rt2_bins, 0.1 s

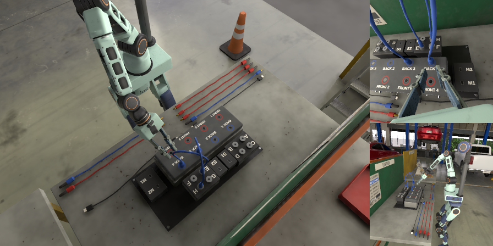R 513 -167 201, 59 16 -79, 26 -97 0, 29. Base. Camera 881 -370 1161, -39 31 -87, 63 78 -1

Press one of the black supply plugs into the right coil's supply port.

0 123 127 131 128 128 128 201 128 128 128
